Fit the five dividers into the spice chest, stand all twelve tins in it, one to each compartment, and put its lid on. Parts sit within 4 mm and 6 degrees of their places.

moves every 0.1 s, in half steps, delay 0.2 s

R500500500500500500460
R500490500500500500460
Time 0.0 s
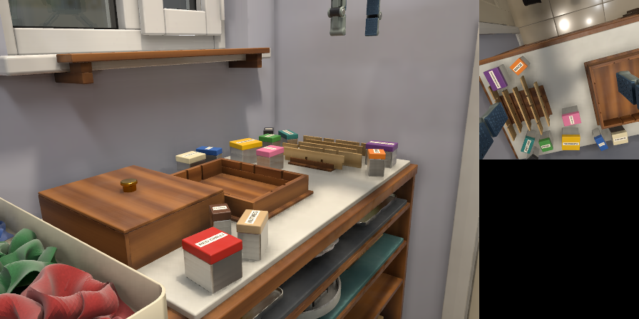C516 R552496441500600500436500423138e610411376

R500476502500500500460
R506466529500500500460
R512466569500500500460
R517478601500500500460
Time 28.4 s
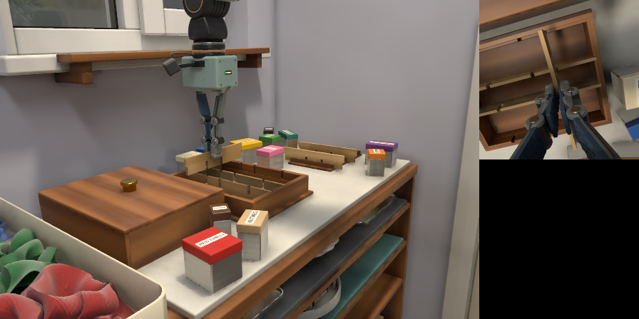C516 R483550442500600500424500564004e551450392

R500510502
R501518504498500500500
R500518502
R498510500
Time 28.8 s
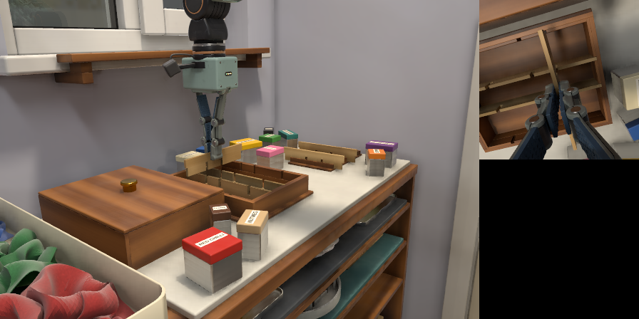C516 R483552442500600499423500564004e550451393

R498506498
R500504498
R504502499
hold
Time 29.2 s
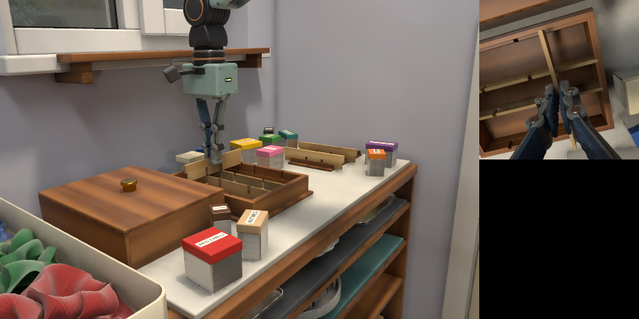C516 R483553442500600499423500564004e550452393

R502502502
R501502504
R498506502
R498510500
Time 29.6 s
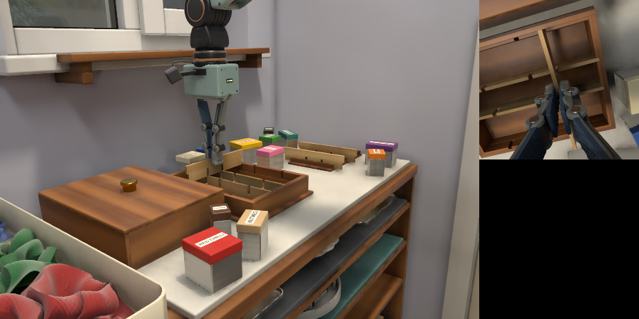C516 R484554443499600499423500564004e550452393

R498514498
R500514498
R500512500
R500508500
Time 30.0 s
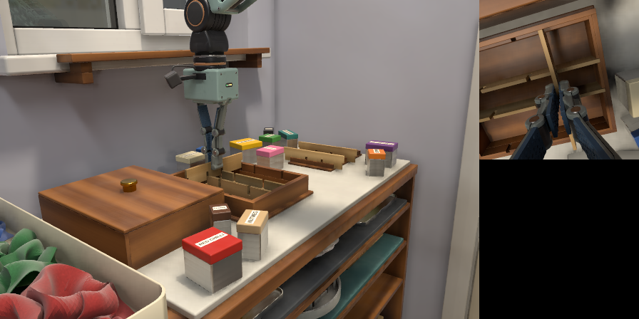C516 R483556443499600499424500564004e549453394

R500504502
R502502502
R500502502
R498502500
R498502498
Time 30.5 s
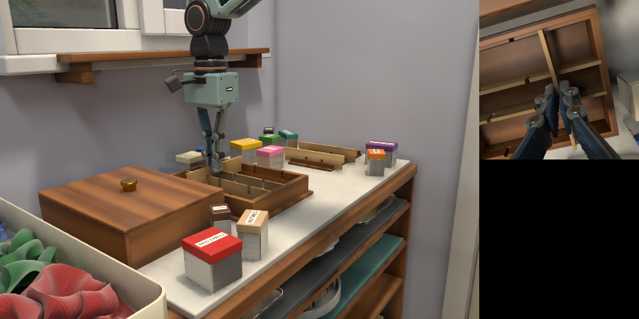C516 R483557443499600499423500564004e549454394

hold
R502502498
R504500499
R504500501
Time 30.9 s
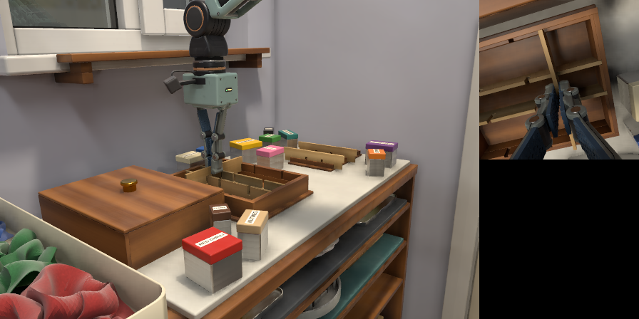C516 R483558442500600499424500565004e549454394

R501500504
R499500504500500498500
R496502503
hold
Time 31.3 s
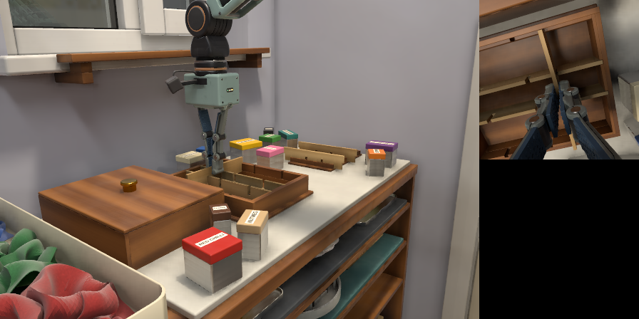C516 R484558442500600499423500564004e549454394

R500504498
hold
R500504498502500500500
hold
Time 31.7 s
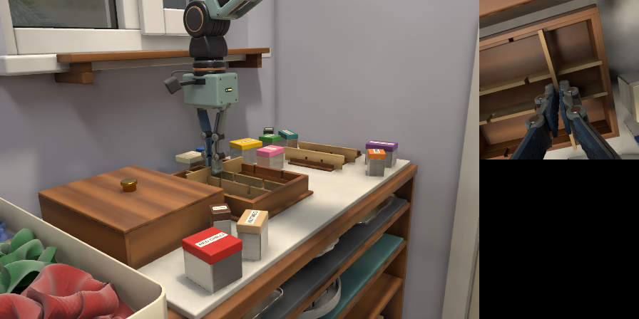C516 R483558443500600499423501564004e549454394

hold
R500506500
R500512500
R500514500
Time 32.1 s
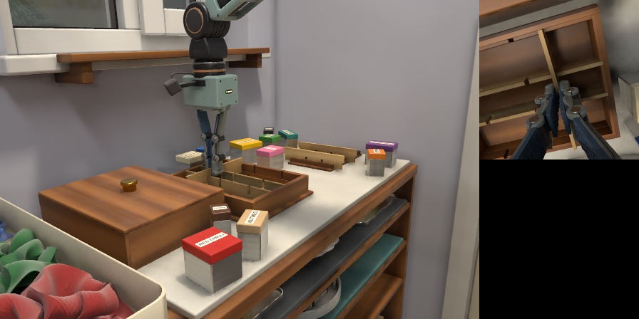C516 R483559442500600500423500564004e548454394

R500512500
R500508500
R500504500
hold
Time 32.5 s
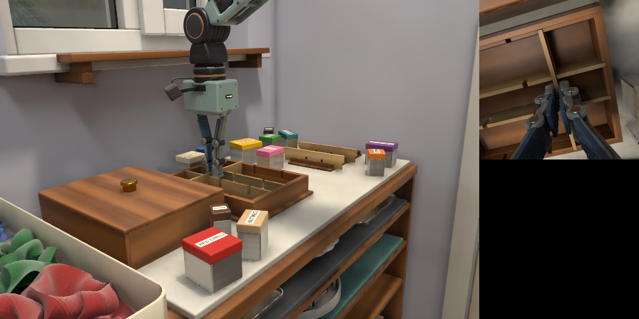C516 R483561442500600499423501564004e548455394

hold
R500502500500500500514
R500500500500500500507
hold
hold
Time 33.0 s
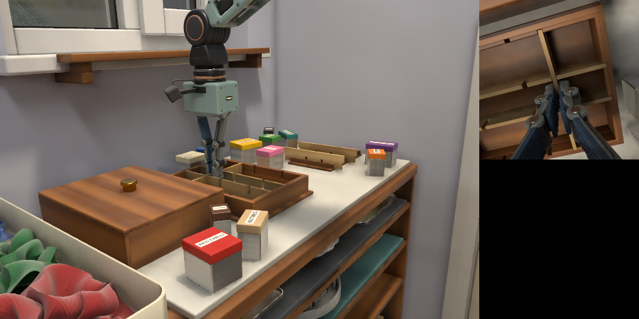C516 R483562442500600500423500564009e548456394

R500492500
R500480500
R505456503500498500500
R511430508500496500500
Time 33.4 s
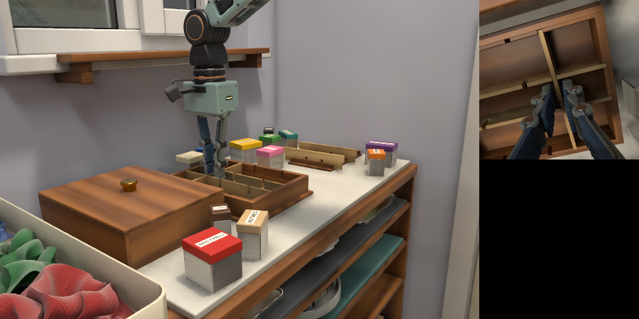C516 R483560442500600500423501564013e548455394

R532428526500486500504
R562450549500470498500
R580474565500456498500
R583488568500448500500
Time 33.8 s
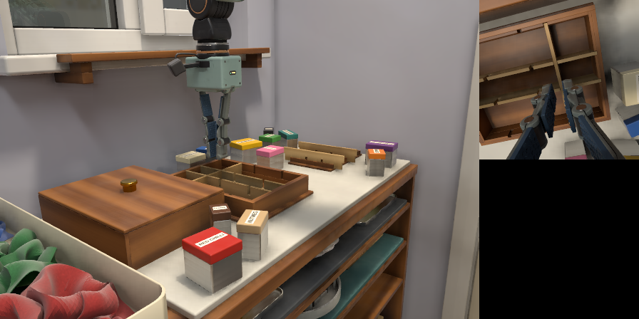C516 R489547446500600500418500558016e555446395

R581494567500444500500
R580498565500442498500
R578500563500440498500
R578500563500440500500
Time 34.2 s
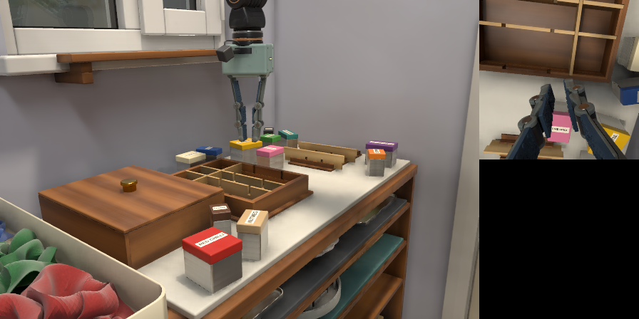C516 R507544461500600500402500521017e565441403

R576498563500438500500
R576500561500438500500
R578502563500440498500
R581502567500440498500
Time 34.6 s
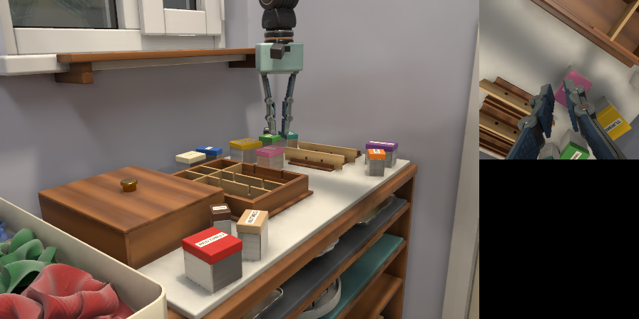C516 R524544475500600500403500476017e575439412

R580508565500444500500
R579516565500450500500
R572524560500460500500
R553534545500472500500
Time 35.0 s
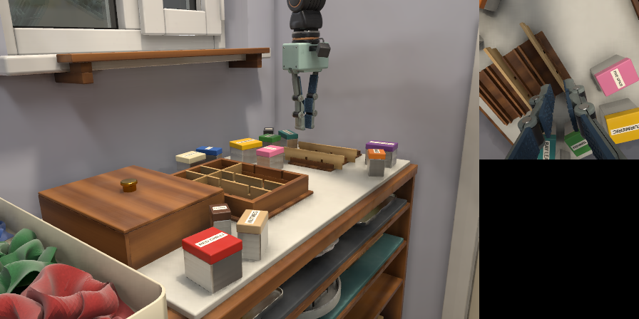C516 R541545489500600500422500437017e584440421

R536538527502482500500
R516532512
R505518503
R500508502
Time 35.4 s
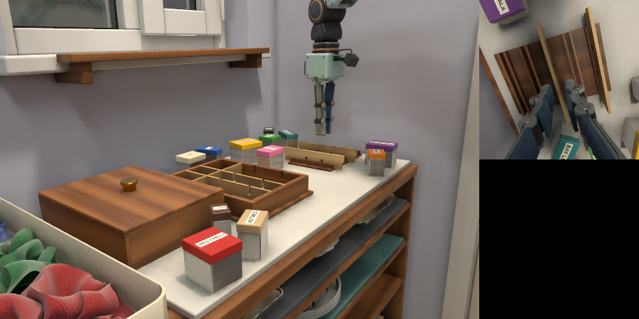C516 R552553497500600499436499423017e588444426

hold
hold
R500498500
hold
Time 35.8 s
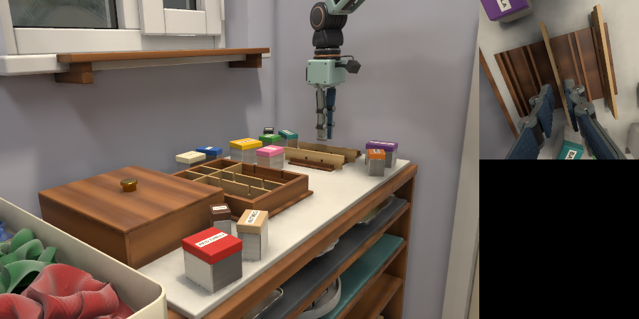C516 R552554497500600500436500423017e588445427

R500502500
R500510500
R500518500
R500526500
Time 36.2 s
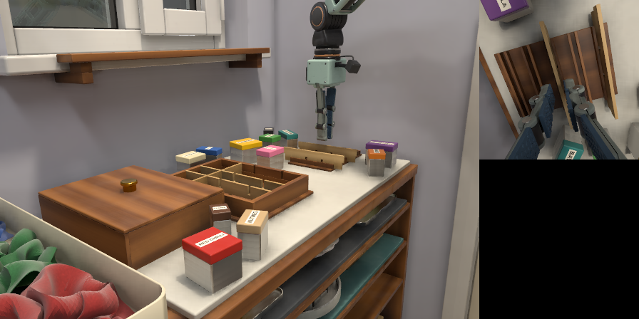C516 R552555497500600500436500424017e588445427

R500530500
R500526500
R500518500
R500508500
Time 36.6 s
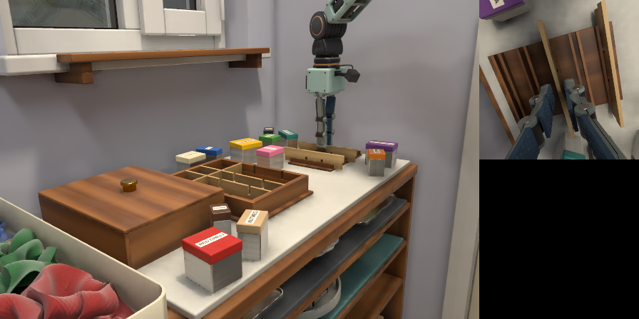C516 R552561497500600500436500424017e587447428

R500504500
R500502500500500500483
hold
hold
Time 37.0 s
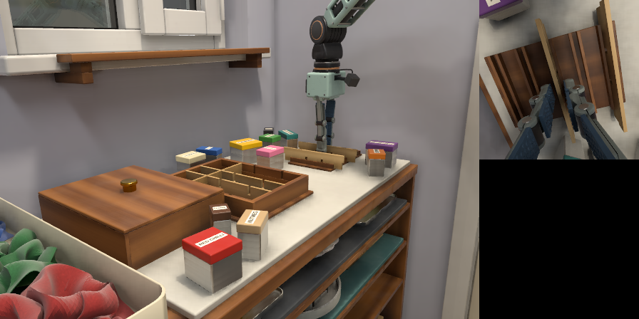C516 R552562497500600500436500424016e587448429

hold
hold
hold
hold
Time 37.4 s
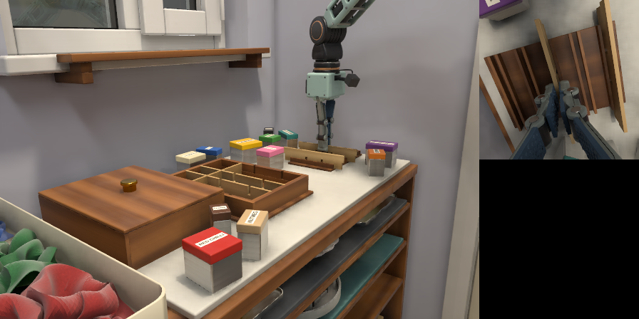C516 R552562497500600500436500424004e587448429

hold
R500486500
R500468498
R490444489500496500500
R476428475500492500500
R455436454500478500500
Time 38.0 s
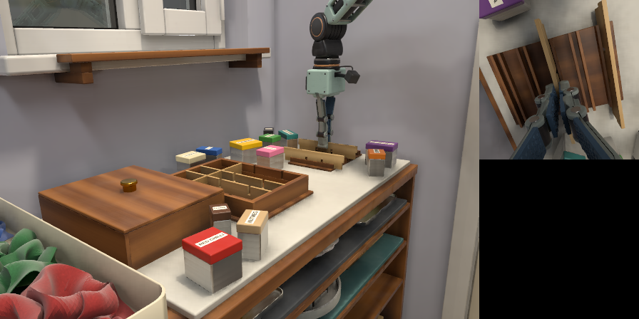C516 R552557497500600500436500423004e587444426

R436458435500462498500
R429478428500452498500
R429490428498448498500
R429496430498446500500
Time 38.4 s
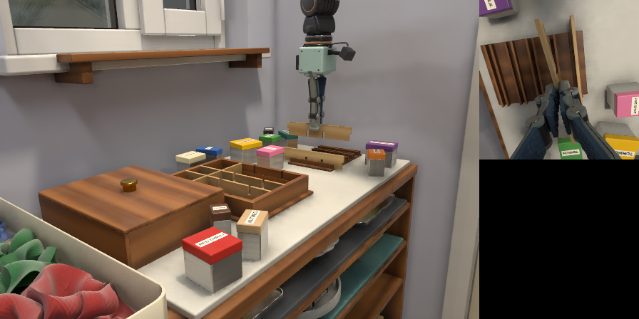C516 R540545486500600501454501411004e585437418

R431500429498442500500
R431500429500440500500
R433500431500440500500
R433500433500440500500
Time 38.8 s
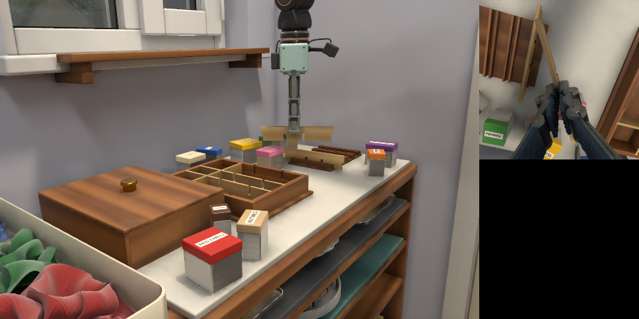C516 R525545471500600500495500400004e581436414

R433500433498442500500
R429500430498442500500
R429502430500444500500
R429502430500448500500
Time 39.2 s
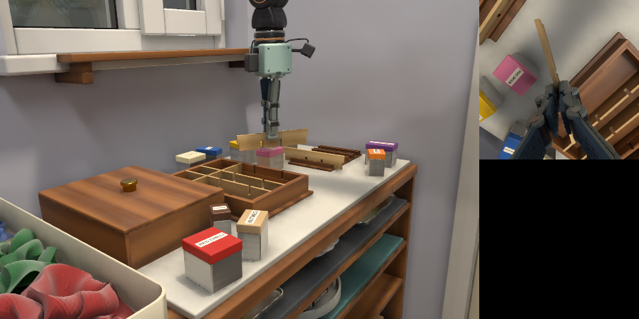C516 R510544456500600500540499408004e576437411

R431504431500454500500
R440510440500464502500
R457516456500476502500
R476520477498486500500
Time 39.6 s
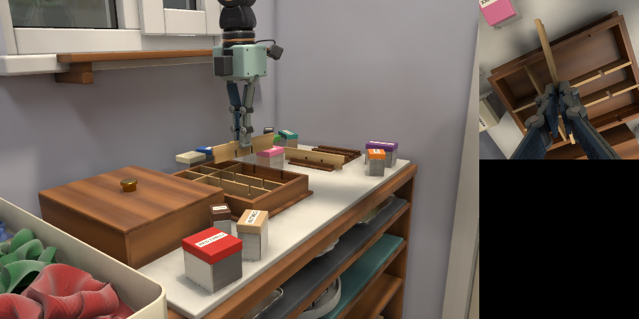C516 R494545440501600500571499429004e568441408

R491520493
R500514500
hold
hold
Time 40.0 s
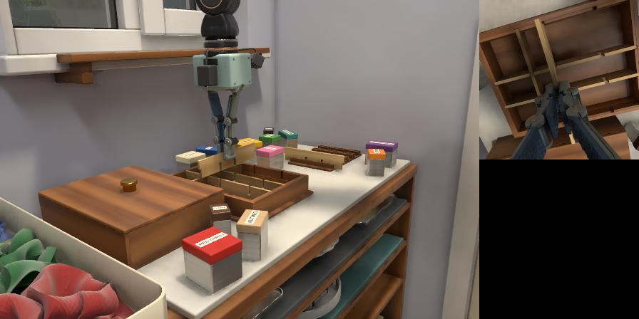C516 R490549436501600499577499436004e565444408

hold
R500506500502500500500
R500514500
R500516502
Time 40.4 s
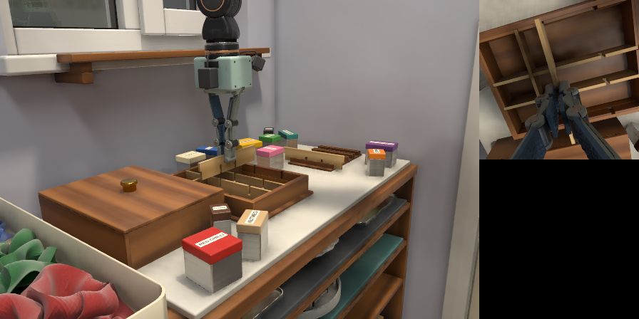C516 R490550436501600500577500436004e565444408

R501510504
R500506502
R502504500
R502504498
